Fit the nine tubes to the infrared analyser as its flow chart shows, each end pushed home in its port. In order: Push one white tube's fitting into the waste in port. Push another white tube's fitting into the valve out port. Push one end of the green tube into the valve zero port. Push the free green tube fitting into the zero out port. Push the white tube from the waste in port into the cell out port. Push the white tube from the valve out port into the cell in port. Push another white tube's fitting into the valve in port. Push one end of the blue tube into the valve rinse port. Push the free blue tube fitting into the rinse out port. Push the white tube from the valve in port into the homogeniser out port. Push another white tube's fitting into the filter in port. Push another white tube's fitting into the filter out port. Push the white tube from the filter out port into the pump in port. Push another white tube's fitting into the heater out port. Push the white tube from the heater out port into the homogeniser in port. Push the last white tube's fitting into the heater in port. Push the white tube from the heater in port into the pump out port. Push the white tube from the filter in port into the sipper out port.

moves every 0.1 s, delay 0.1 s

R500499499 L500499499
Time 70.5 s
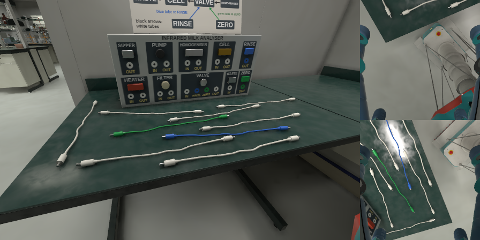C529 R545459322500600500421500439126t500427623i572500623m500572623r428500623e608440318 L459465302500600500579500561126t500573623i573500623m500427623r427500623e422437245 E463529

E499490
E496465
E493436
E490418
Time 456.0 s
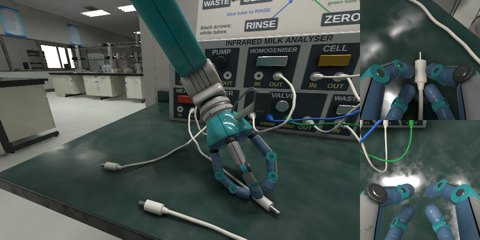C519 R618491285519582554549540423022t500482623i518500623m500518623r482500623e639452190 L530543297534571438462450422021t500518623i518500623m500484622r484500622e470450310 E519519

Lm500498502r497500502
L500498499m500497501
Lm500498501
hold
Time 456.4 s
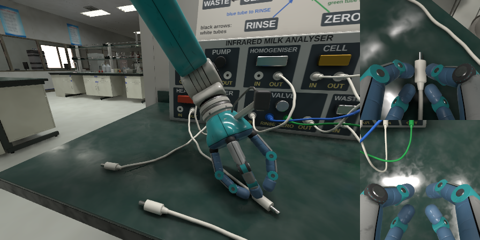C519 R618491285519582554549540423022t500482623i518500623m500518623r482500623e639452190 L530543297533571438462450422021t500518623i518500623m500483623r483500623e470450310 E519519

hold
Lt500495500i495500500m500505500r505500500
hold
Lt500495500i495500500m500506500r505500500
Lt500495500i495500500m500506500r506500500
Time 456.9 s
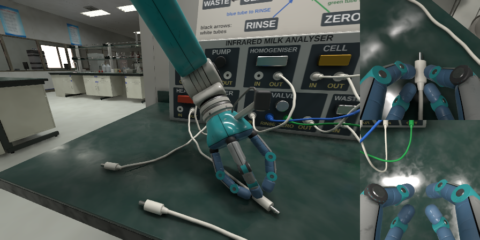C519 R618491285519582554549540423022t500482623i518500623m500518623r482500623e639451190 L530543297533571438462450422015t500514623i515500623m500486624r486500623e470450310 E519519

Lt500495500i495500500m500501500r501500500
Lt500495500i494500500m500500499
Lt500495500i494500500r500500499
Lt500495500i494500500
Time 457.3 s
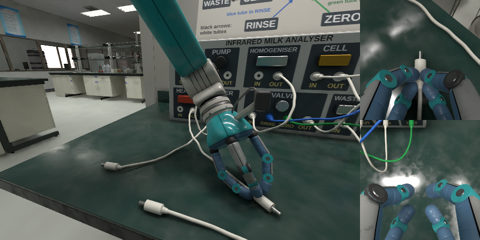C519 R618491285519582554549540423022t500482623i518500623m500518623r482500623e639452190 L530543297533571438462450422008t500509623i510500624m500487624r487500624e470450310 E519519

L500499499t500497499i492500501
L500500499i492500500m500503499r503500499
Lt500493495i489500492m500510495r510500495
L499501499t500491496i488500491r511500495
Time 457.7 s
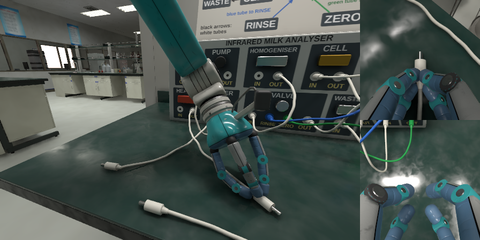C519 R618491285519582554549540423022t500482623i518500623m500518623r482500623e639452190 L530543297534571438462450422006t500507624i507500627m500488623r487500624e470450310 E519519

Lt500492496
Li489500493
Lm500508496
Lt500492496i487500492m500509496r511500495
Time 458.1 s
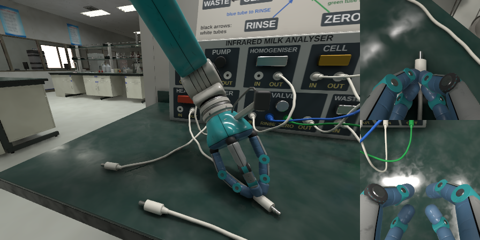C519 R618491285519582554549540423022t500482623i518500623m500518623r482500623e639452190 L530543297534571438462450422002t500505623i507500625m500490622r489500623e470450310 E519519

Lt500491495i485500491m500510495r512500494
Lt500490494i484500490m500512494r513500493
Li483500489m500513493r514500492
Lt500489493i482500488m500514492r515500491
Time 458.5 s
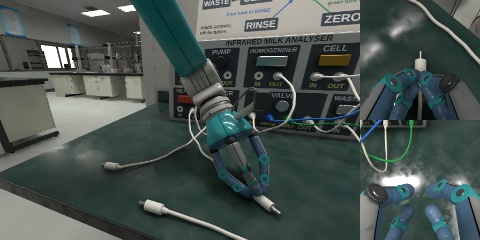C519 R618491285519582554549540423022t500482623i518500623m500518623r482500623e639452190 L530543297534571438462450422001t500505623i507500624m500490622r490500623e470450310 E519519

Lt500488493i481500487m500515491r516500490
Lt500487492i480500486m500516490r517500489
Li478500485m500518489r518500489
L499496500t500486491i477500484m500519488r520500488
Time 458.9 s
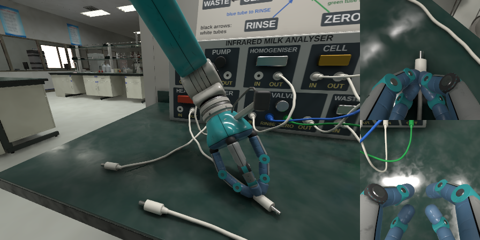C519 R618491285519582554549540423022t500482623i518500623m500518623r482500623e639452190 L530543297534571438462450422001t500505623i506500624m500490622r490500623e470450310 E519519

L499492499t500485490i476500483m500520487r521500486
L499485500500498499500t500484490i475500482m500521486r522500486
L499480503500495499500t500484490i474500481m500522485r523500485
L500478507500491500500t500484489i473500479m500523483r524500483
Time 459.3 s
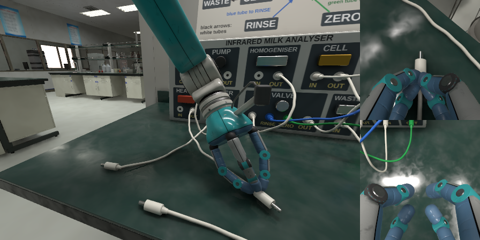C519 R618491285519582554549540423022t500482623i518500623m500518623r482500623e639451190 L529540297535571438462450422000t500504622i506500624m500490622r490500623e469447310 E519519

L502480508500488500500t500484488i472500478m500524482r525500482
L503482510500487500500t500483488i471500477m500525482r526500481
L503483510500486500500t500482487i470500476m500526480r527500480
L501485509500486500500i469500475m500527479r528500479
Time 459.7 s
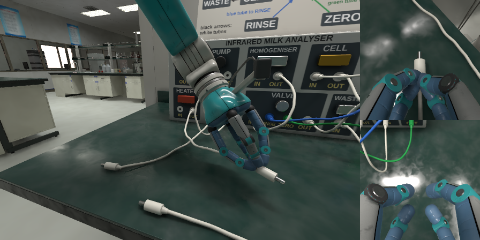C519 R618491285519582554549540423022t500482623i518500623m500518623r482500623e639451190 L531532301544571445476450417000t500503622i506500624m500490623r490500623e464440309 E519519

L501486508500486500500t500481486i468500473m500528478r528500477
L500488507500486500500t500481485i467500472m500529477r529500476
L500488507500486500500t500480485i467500471m500530476r530500476
L500490506500487500500
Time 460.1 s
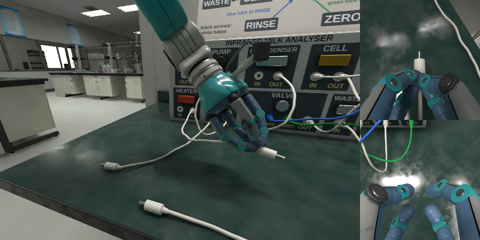C519 R618491285519582554549540423022t500482623i518500623m500518623r482500623e639452190 L531527305555571456494450414000t500502622i506500624m500490623r491500623e459435308 E519519

L500492505500488500500
L500494504500490500500
L499496503500493500500
L499497501500496500500
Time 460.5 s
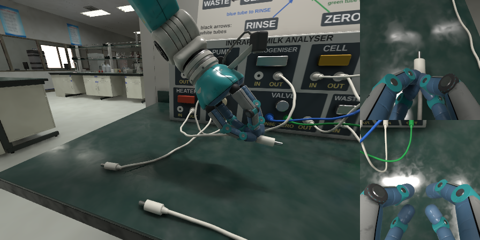C519 R618491285519582554549540423022t500482623i518500623m500518623r482500623e639452190 L532524308562571466510450414000t500502621i506500624m500490623r491500623e454432308 E519519

hold
hold
hold
L501495502500497500500
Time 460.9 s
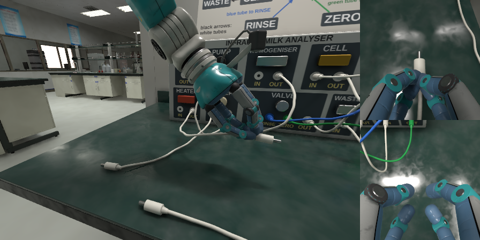C519 R618491285519582554549540423022t500482623i518500623m500518623r482500623e639452190 L532524308563571468513450415000t500502621i506500624m500490623r491500623e453431308 E519519

L502491505500493500500
L503486507501489499500
L503484509501486499500
L503483511500484499500
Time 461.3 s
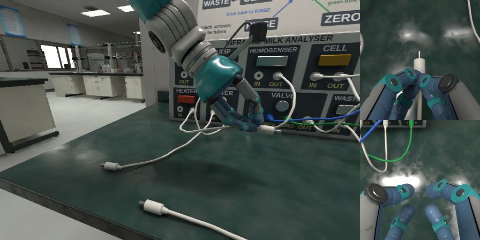C519 R618491285519582554549540423022t500482623i518500623m500518623r482500623e639452190 L533519312568570479526450417000t500502621i506500624m500490623r491500623e450428307 E519519

L504483511500484499500
L505484511500484499500
L505486511500484499500
L505486510500484498500
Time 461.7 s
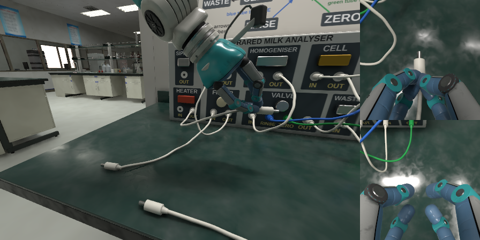C519 R618491285519582554549540423022t500482623i518500623m500518623r482500623e639451190 L535514317572569494542449425000t500502621i506500624m500490623r491500623e447426306 E519519

L505486510500484498500
L505487510500484499500
L506489510500484499500
L506490510500485499500e496510506
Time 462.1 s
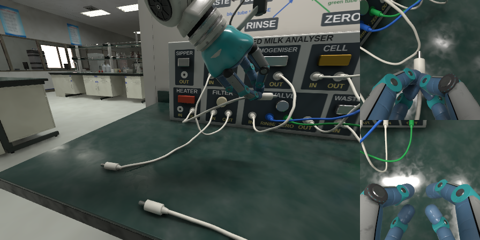C519 R618491285519582554549540423022t500482623i518500623m500518623r482500623e639451190 L538508323572568514560448439000t500502621i506500624m500490623r491500623e440430310 E519519

L506490511500484499500
L507490510501484499500
L506492510501484499500
L506492509501484499500
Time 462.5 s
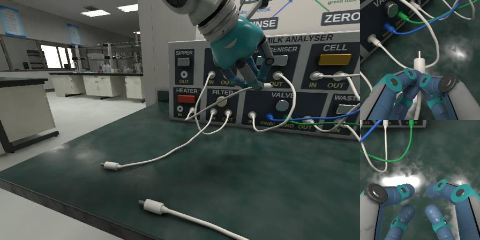C519 R618491285519582554549540423022t500482623i518500623m500518623r482500623e639451190 L540505327568567529571448453000t500502621i506500624m500490623r491500623e441432311 E519519

L506492508501484499500e514499498
L507492508501485499500
L507492509501485499500
L507493509500484500500
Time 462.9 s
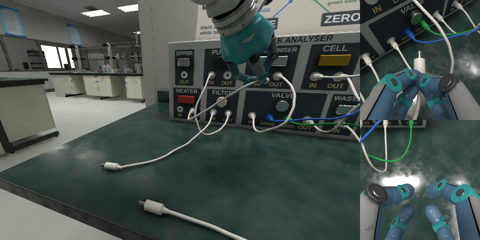C519 R618491285519582554549540423022t500482623i518500623m500518623r482500623e639451190 L543503332561565545579447470000t500502621i506500624m500490623r491500623e446433311 E519519

L508493510501484500500
L508494510501484499500
L508496511501484499500
L509497514501484499500e525502492
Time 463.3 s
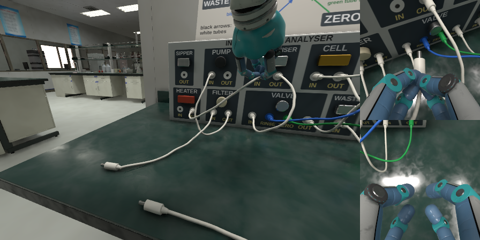C519 R618491285519582554549540423022t500482623i518500623m500518623r482500623e639451190 L546501337548565559584446490000t500502621i506500624m500490623r491500623e454433309 E519519

L511498516501484499500
L513499519501484500500
L515500521501485500500
L513501520501489500500
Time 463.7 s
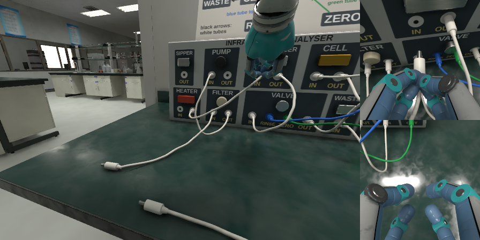C519 R618491285519582554549540423022t500482623i518500623m500518623r482500623e639451190 L552501347531564571583446512000t500502621i506500624m500490623r491500623e469438305 E519519

L510500518501492499500
L506499515
L503500510500499500500
L501499505
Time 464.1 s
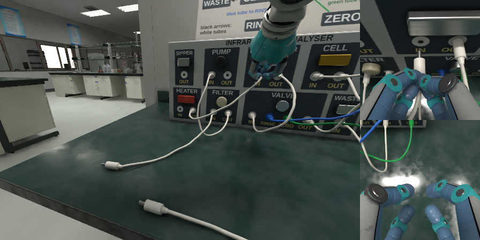C519 R618491285519582554549540423022t500482623i518500623m500518623r482500623e639451190 L555502353526563573582445518000t500502621i506500624m500490623r491500623e473442305 E519519

hold
hold
hold
L501497501499500500500
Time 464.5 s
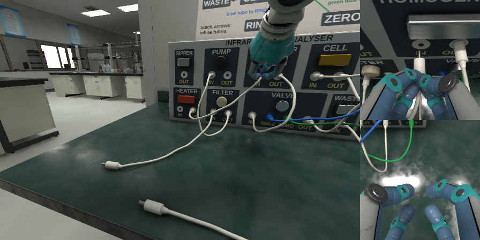C519 R618491285519582554549540423022t500482623i518500623m500518623r482500623e639451190 L555502354526563573582445518000t500502621i506500624m500490623r491500623e474443305 E519519

L503496502497500501500
L503496502496500502500
L502496502496500501500
L502496502
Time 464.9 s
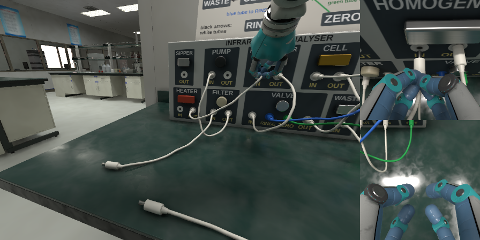C519 R618491285519582554549540423022t500482623i518500623m500518623r482500623e639451190 L556501355525567570583448521000t500502621i506500624m500490623r491500623e475444305 E519519

hold
L500498501
L500498501
L500498501
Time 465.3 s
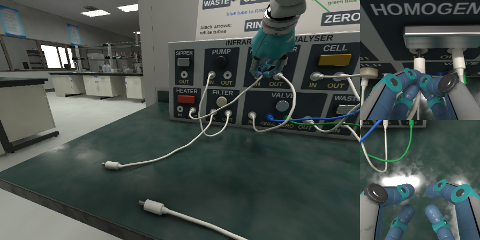C519 R618491285519582554549540423022t500482623i518500623m500518623r482500623e639451190 L557501356525568569583448521000t500502621i506500624m500490623r491500623e475445305 E519519

L500498501
hold
L500498501
L500497502
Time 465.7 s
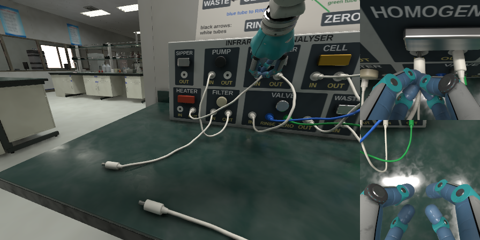C519 R618491285519582554549540423022t500482623i518500623m500518623r482500623e639451190 L557501357525568569583448521000t500502621i506500624m500490623r491500623e475445305 E519519

L501497502
L501497502
L501498502
L501498502
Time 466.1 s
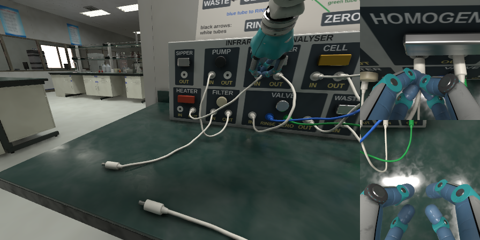C519 R618491285519582554549540423022t500482623i518500623m500518623r482500623e639451190 L557501358525568569583448521000t500502621i506500624m500490623r491500623e476446305 E519519

L501498502
L501498502
L501498502
L501497502t500479482i464500466m500533471r532500471
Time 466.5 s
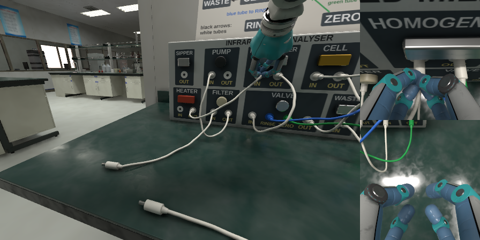C519 R618491285519582554549540423022t500482623i518500623m500518623r482500623e639451190 L558501359525568569583448521000t500502621i506500624m500490623r491500623e476447305 E519519

L501497503t500476479i462500460m500536466r535500466
Lt500474476i460500455m500538461r537500461
R500499500 L500498500
hold
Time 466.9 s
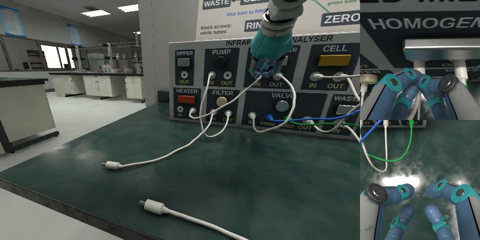C519 R618491285519582554549540423022t500482623i518500623m500518623r482500623e639451190 L558501359525568569583448521000t500502621i506500624m500490623r491500623e476447305 E519519

hold
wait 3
L500497499t500477479i462500460m500536465r535500465
L499497498t500489490i476500479m500523482r523500482
L499497496t500508499i500500495m500502496r502500496
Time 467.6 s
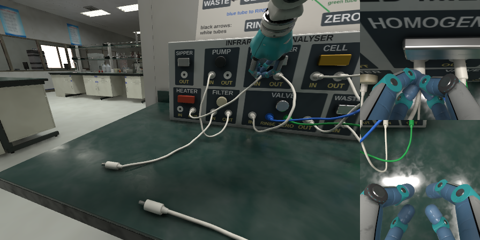C519 R618491285519582554549540423022t500482623i518500623m500518623r482500623e639451190 L558501359525568569583448521000t500502621i506500624m500490623r491500623e476447305 E519519

L498496494t500516502i511500499m500492500r492500500
L497494492t500514503m500491501r490500501
L496493492i509500502m500490502r490500502
L496493493500500501500m500496501r496500501
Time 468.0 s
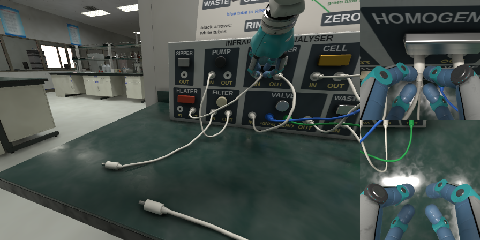C519 R618491285519582554549540423022t500482623i518500623m500518623r482500623e639452190 L557500357525568569583448521018t500516622i515500622m500484622r484500622e475445305 E519519

L496492492
L496491490m500501500
L495492491
L497494495
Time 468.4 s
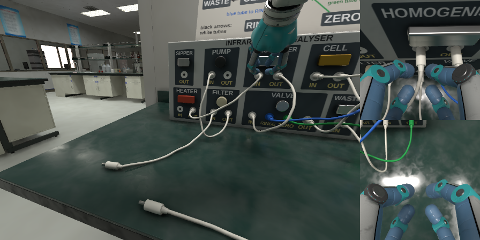C519 R618491285519582554549540423022t500482623i518500623m500518623r482500623e639452190 L555497353525568569583448521022t500517623i518500623m500482623r482500623e473441305 E519519

hold
hold
hold
L495496490500497500500
L490493480500494499500
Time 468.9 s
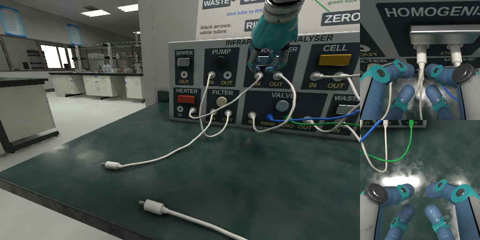C519 R618491285519582554549540423022t500482623i518500623m500518623r482500623e639452190 L555497353525568569583448521022t500517623i518500623m500482623r482500623e473441305 E519519

L485490471501491499500
L481489466501488500500
L480492466500487500500
L480495469500486500500
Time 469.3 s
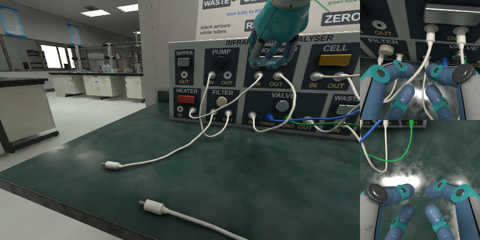C519 R618491285519582554549540423022t500482623i518500623m500518623r482500623e639452190 L549494342516567573579447531022t500517623i518500623m500482623r482500623e471434302 E519519

L481499472500485500500
L482502474499484500500e508492488
L482504477499484500500
L483506479499484500500
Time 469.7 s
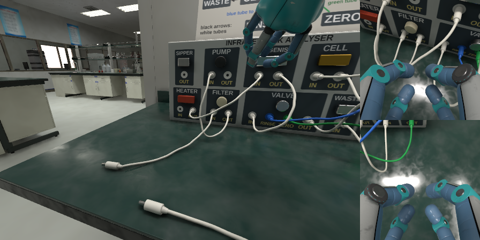C519 R618491285519582554549540423022t500482623i518500623m500518623r482500623e639452190 L540494329500567574570447548022t500517623i518500623m500482623r482500623e473429297 E519519

L484507481499485500500
L485507482499485500500
L484508482499484500500
L484509482499484500500
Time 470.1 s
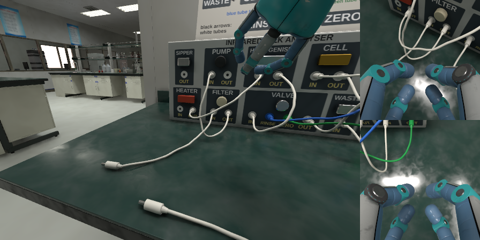C519 R618491285519582554549540423022t500482623i518500623m500518623r482500623e639451190 L532497321483568571556447564022t500517623i518500623m500482623r482500623e476429294 E519519

L484511483499484500500
L484512484499484500500e505511504
L484512484499484500500e503519512
L484513484499484500500
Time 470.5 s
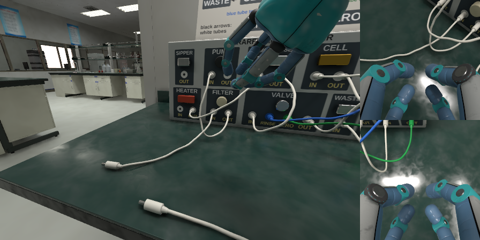C519 R618491285519582554549540423022t500482623i518500623m500518623r482500623e639451190 L524503313465569563537448577022t500517623i518500623m500482623r482500623e480435296 E519519

L484514484499484500500e503515507
L482515482499485500500
L481516482499485500500
L479517482500484500500
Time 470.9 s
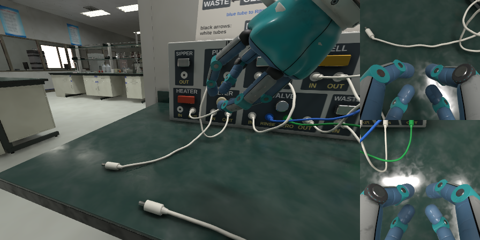C519 R618492285519582554549540423022t500482623i518500623m500518623r482500623e639452190 L516511305452570552517449585022t500517623i518500623m500482623r482500623e481441299 E519519

L479519481500484500500
L479522481500484500500
L478526481500484500500e502510503
L478528482500485500500
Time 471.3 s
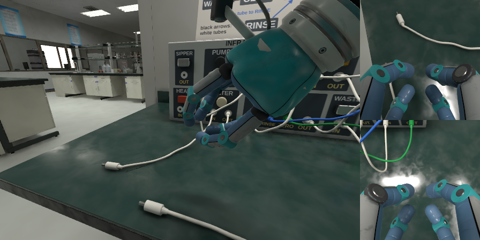C519 R618492285519582554549540423022t500482623i518500623m500518623r482500623e639452190 L506521297440570539496449586022t500517623i518500623m500482623r482500623e481446300 E519519

L480526483500486500500e502508502
L481523486499488500500
L485517489500491500500
L489512492500493500500
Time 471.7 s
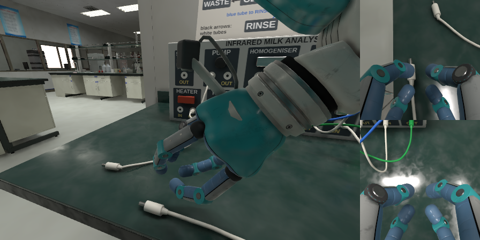C519 R618492285519582554549540423022t500482623i518500623m500518623r482500623e639452190 L497532290434570526479449584022t500517623i518500623m500482623r482500623e482450302 E519519

L494505495
L498500498
hold
hold
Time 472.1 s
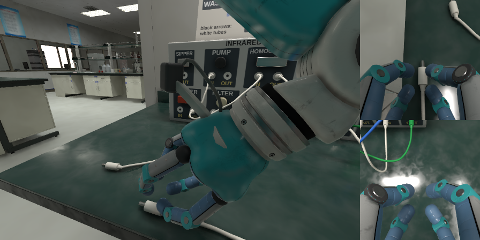C519 R618492285519582554549540423022t500482623i518500623m500518623r482500623e639452190 L495535288433570523476449583022t500517623i518500623m500482623r482500623e482451302 E519519

L500500500
L500502501
L500504501
L500504501500500499500
L500504500
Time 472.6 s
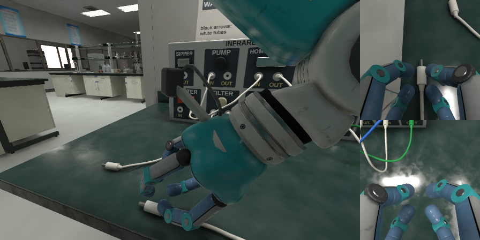C519 R618492285519582554549540423022t500482623i518500623m500518623r482500623e639452190 L495537289433570523476449583022t500517623i518500623m500482623r482500623e482453303 E519519

L499504500
L499504500
L500504500
L500504500
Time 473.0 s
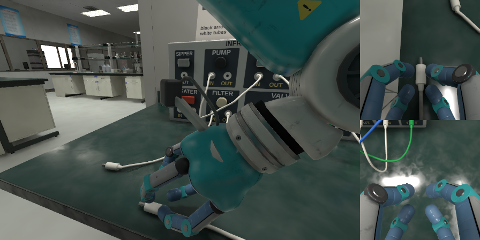C519 R618492285519582554549540423022t500482623i518500623m500518623r482500623e639452190 L495539289433571523475450583022t500517623i518500623m500482623r482500623e482454303 E519519

L500504500
L499504500
L499504500
L500504500
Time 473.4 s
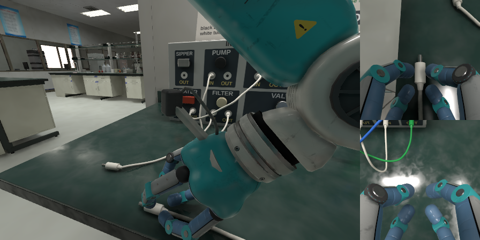C519 R618492285519582554549540423022t500482623i518500623m500518623r482500623e639452190 L495542289433571523475450583022t500517623i518500623m500482623r482500623e483456303 E519519

L500503500
L500502499
L500502499
L500499499
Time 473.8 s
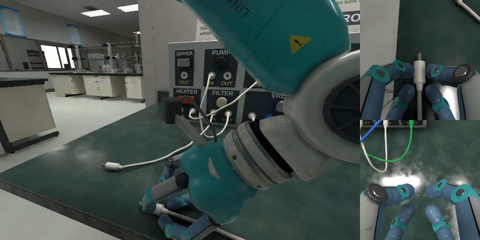C519 R618492285519582554549540423022t500482623i518500623m500518623r482500623e639452190 L495544290433571523475450583021t500517623i518500623m500483623r483500623e483457303 E519519

L499498500m500498501
L499498500r498500501
Lm500498501
hold
